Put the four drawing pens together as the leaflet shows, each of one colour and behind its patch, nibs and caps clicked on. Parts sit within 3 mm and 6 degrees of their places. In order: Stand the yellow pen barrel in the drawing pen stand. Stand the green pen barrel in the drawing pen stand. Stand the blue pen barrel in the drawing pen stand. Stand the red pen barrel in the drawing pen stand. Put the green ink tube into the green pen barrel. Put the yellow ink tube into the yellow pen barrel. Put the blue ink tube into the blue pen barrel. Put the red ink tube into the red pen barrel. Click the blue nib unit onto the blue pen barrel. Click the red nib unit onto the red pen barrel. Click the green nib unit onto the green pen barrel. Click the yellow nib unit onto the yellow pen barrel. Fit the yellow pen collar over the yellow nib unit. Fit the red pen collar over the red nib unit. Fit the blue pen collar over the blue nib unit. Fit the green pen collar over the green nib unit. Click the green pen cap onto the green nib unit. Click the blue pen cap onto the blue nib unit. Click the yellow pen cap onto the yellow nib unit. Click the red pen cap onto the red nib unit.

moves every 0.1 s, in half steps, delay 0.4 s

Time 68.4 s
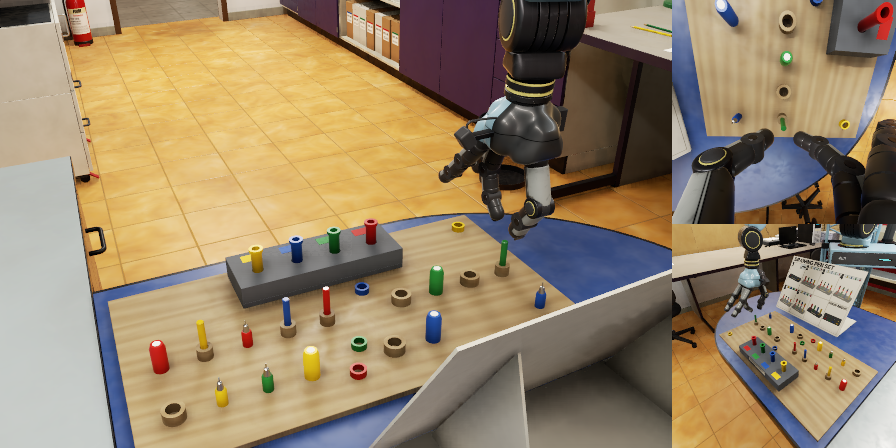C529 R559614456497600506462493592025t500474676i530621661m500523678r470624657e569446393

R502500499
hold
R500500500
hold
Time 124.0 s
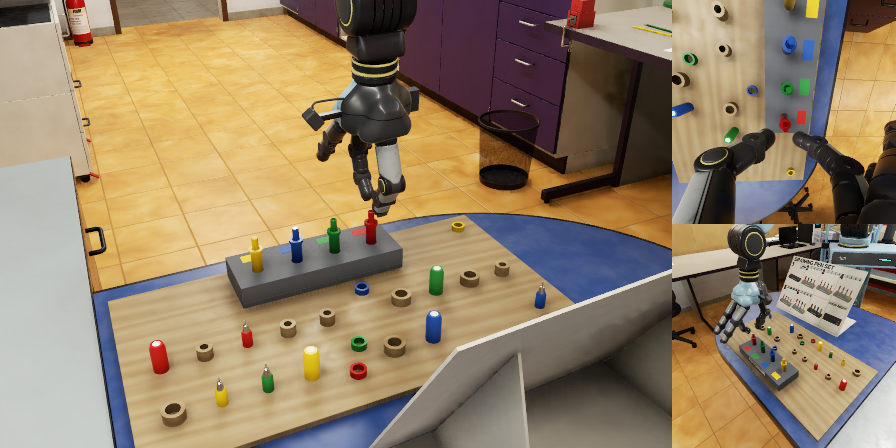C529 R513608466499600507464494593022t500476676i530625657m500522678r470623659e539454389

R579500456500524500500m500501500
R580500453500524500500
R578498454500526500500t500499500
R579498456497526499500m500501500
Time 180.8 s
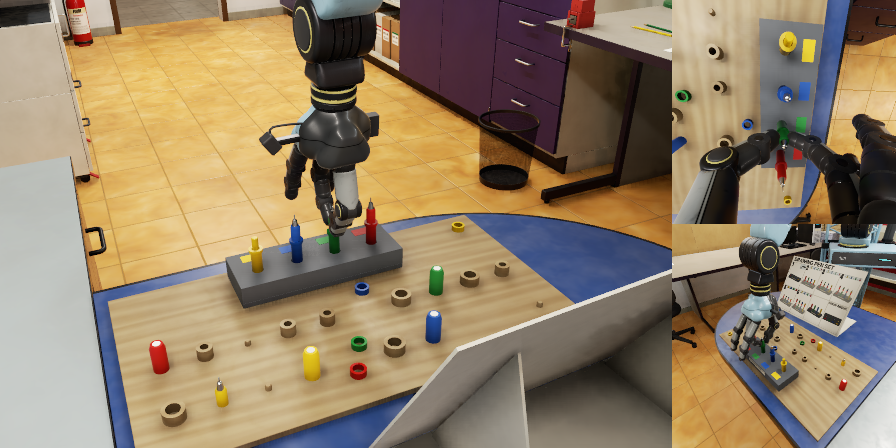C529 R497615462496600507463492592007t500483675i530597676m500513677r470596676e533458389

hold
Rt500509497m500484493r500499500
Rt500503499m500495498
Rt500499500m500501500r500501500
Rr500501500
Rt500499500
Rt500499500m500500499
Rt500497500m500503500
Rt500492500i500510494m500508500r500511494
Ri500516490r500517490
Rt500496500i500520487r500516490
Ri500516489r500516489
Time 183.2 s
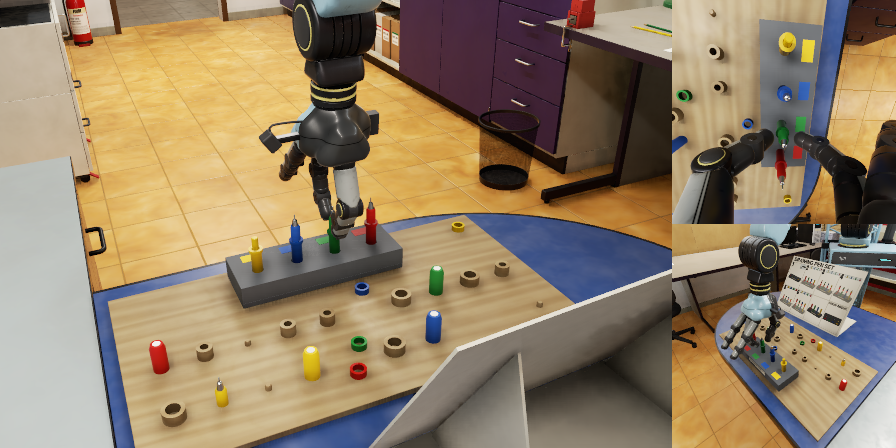C529 R497613462496600507463492592026t500474676i530623659m500524678r470624657e533457388

R466484428498512501500
R462498421497518499500
R461502419499518498500t500499500
R461500419499518498500
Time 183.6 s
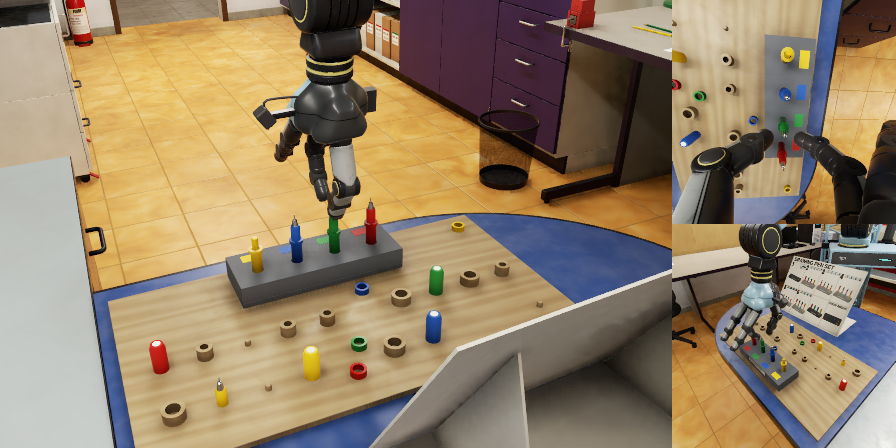C529 R495604459496600507463492592026t500474676i530623658m500524678r470624657e535451382

R464502420500518500500
R463502422500520500500
R460502421497520499500
R459500418497518499500
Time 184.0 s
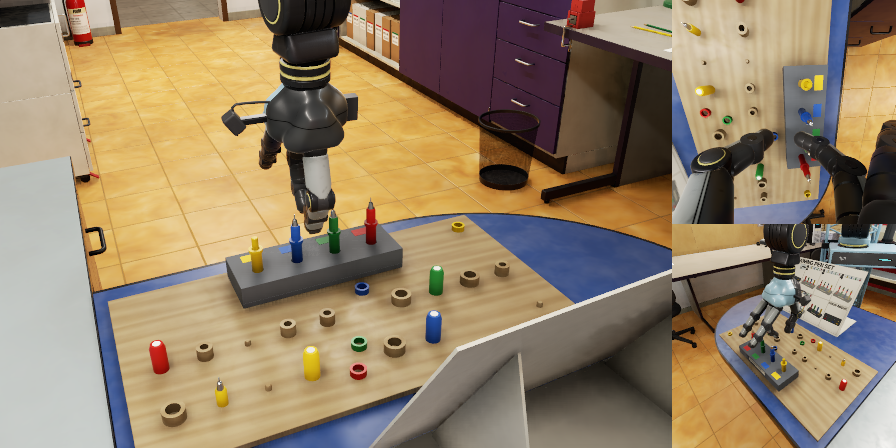C529 R489602446496600507471492595026t500474676i530623658m500524678r470624657e529447372

R460498417499518498500
R459498415499518498500
R459498415500518500500
R462500416500518500500
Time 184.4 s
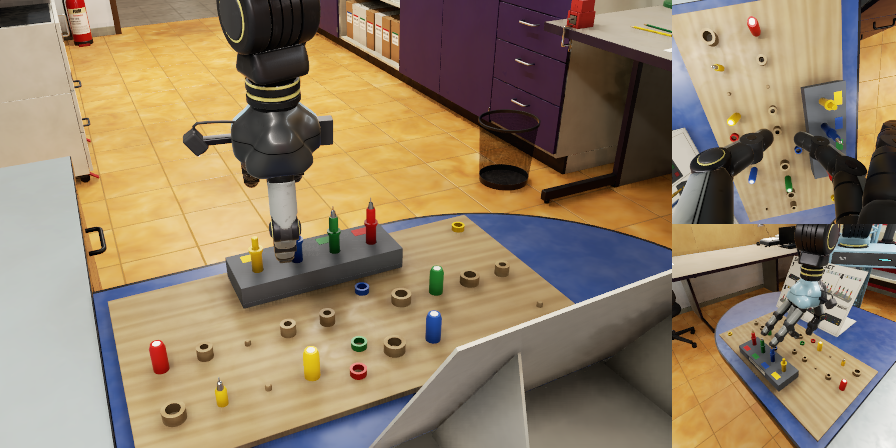C529 R480602428498600507486492599027t500474676i530623658m500524678r470624657e523444361

R463500418500520500500m500501500
R464514424497520499500
R471538439497518499500
R480558463499518498500
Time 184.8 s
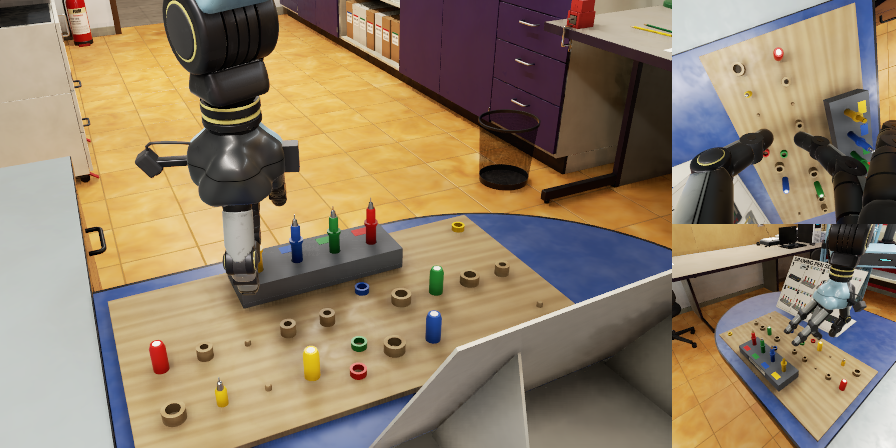C529 R473602413499600507498493600027t500474676i530623658m500524678r470624657e517442349

R489570485500518500500
R496568497498518501500
R502558504498520501500
R502542504500520500500
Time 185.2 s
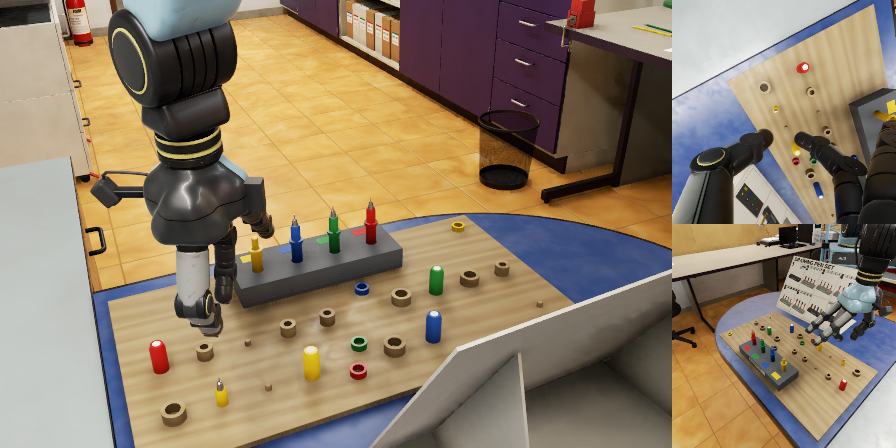C529 R465605396500600507513493599028t500474676i530623658m500524678r470624657e511444339

R500528500500518500500
R500514500500514500500
hold
R500500500
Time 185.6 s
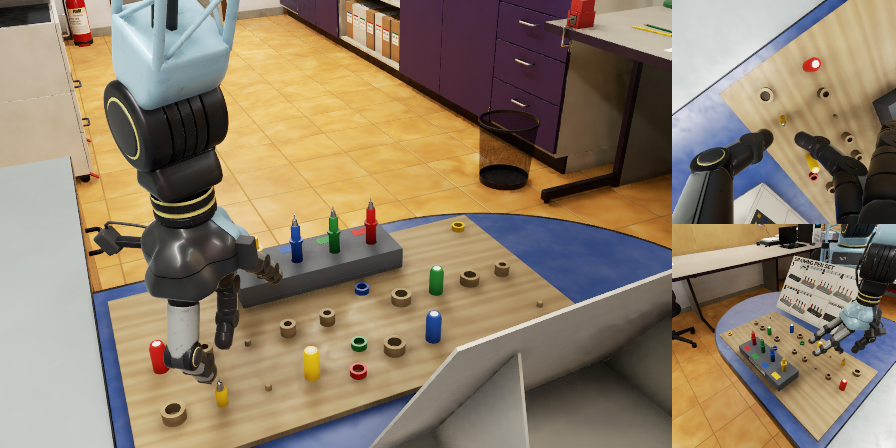C529 R464618394502600506526494596028t500474676i530623658m500524678r470624657e502452341

hold
hold
hold
hold
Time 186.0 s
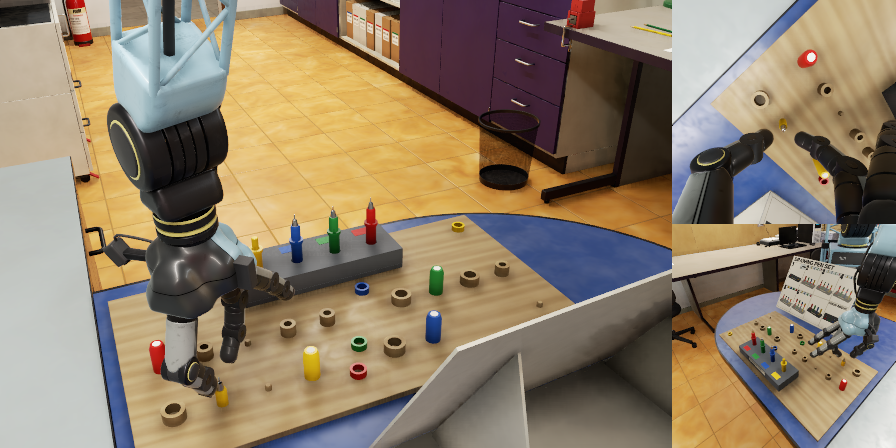C529 R464622394503600505536494593028t500474676i530623658m500524678r470624657e499456341

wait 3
R501508502
R499518503t500501500m500499500
R499528503t500502500i500501499m500497500
R499530503t500506498i500498501m500491497r500495504
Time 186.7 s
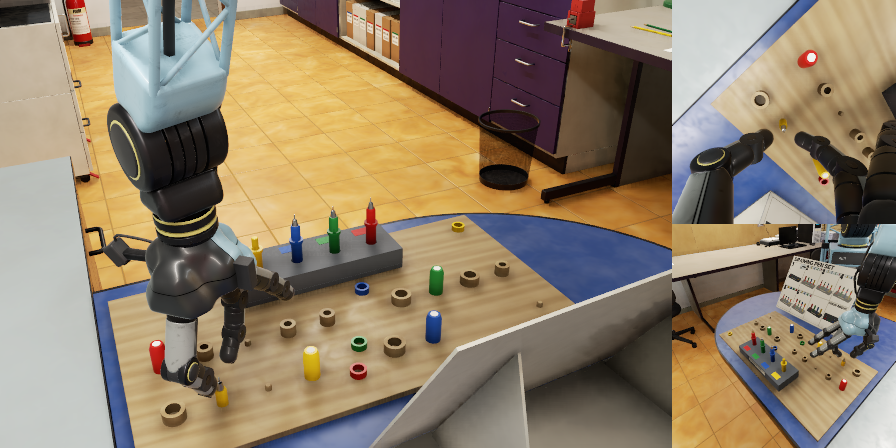C529 R464622394503600505536494593028t500474676i530623658m500524678r470624657e499456341

R501532502t500502500i500502498m500499500r500501500
R500530500t500504499i500502498m500495499r500500501
R500524500t500499501i500505495m500503502r500503498
R500518500i500505496
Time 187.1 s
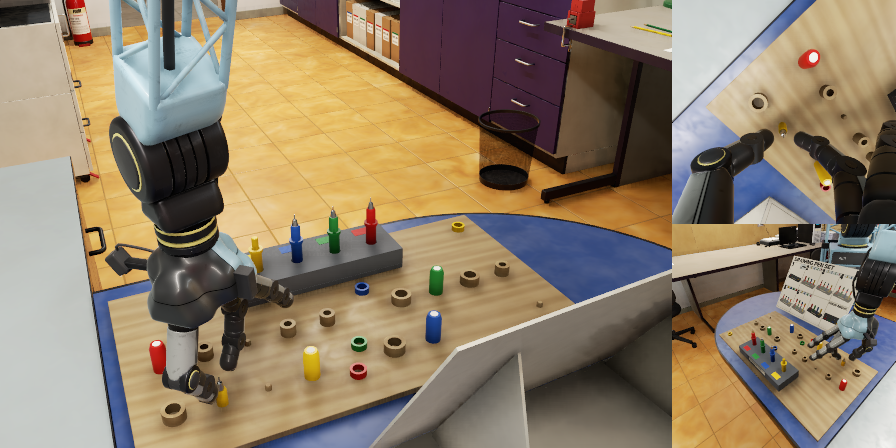C529 R464626394503600505535494593025t500475675i530623659m500523678r470624657e498458342

R500508500i500503497
hold
Rt500502501i500504497m500496500
Rt500503501m500495500
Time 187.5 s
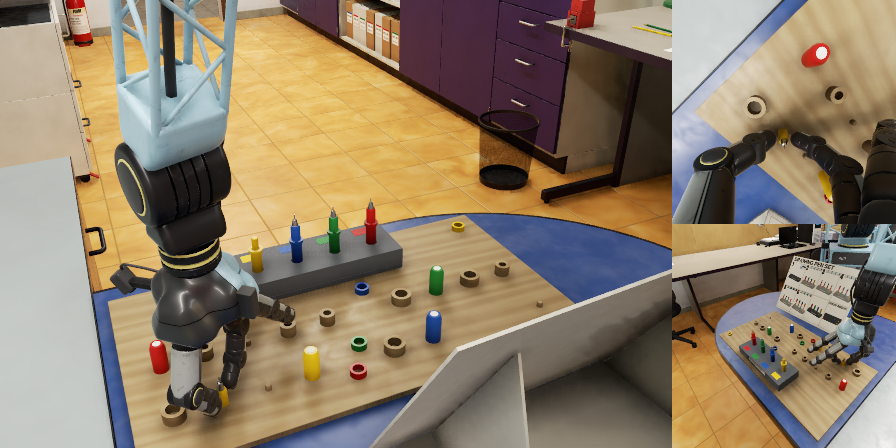C529 R464632395503600505536494593019t500477675i530620661m500520677r470624657e495462344

Rt500504501m500495500
Rt500505500m500495500
R501504502t500505500m500495500
Rt500505500m500495500
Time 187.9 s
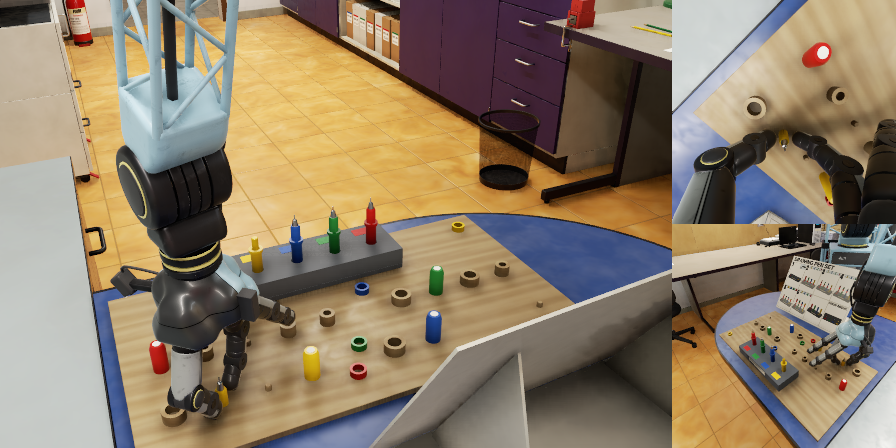C529 R463632394502600505536494593019t500478675i530622660m500520678r470625657e495462345

Rt500503499m500495498
Rt500508497i500495505m500486494r500497503
Rt500513494i500493506m500479489r500493506
Rt500515493i500493506m500477489r500492507
